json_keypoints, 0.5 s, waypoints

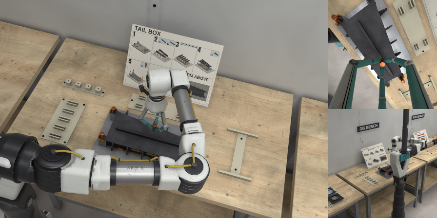R 442 -390 152, 0 0 -100, 48 -87 0, 10, tips 0 -11 199, 10 6 199, -10 5 200. Base. Camera -379 -578 1446, 57 11 -81, 27 -96 6
{"arm": {"points": [441.7, -390.2, 271.9, 434.8, -377.0, 151.9, 449.4, -403.3, 151.9], "thumb": [0.0, -11.4, 199.0], "index": [9.6, 5.7, 199.4], "middle": [-10.4, 5.4, 199.7]}, "base": [0.0, 0.0, 0.000]}

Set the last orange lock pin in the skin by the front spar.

{"arm": {"points": [387.9, -519.8, 266.6, 383.1, -511.4, 146.6, 392.8, -528.9, 146.6], "thumb": [0.0, -7.6, 197.9], "index": [2.9, 1.9, 197.2], "middle": [-4.1, 2.0, 197.0]}, "base": [0.0, -0.1, 0.000]}
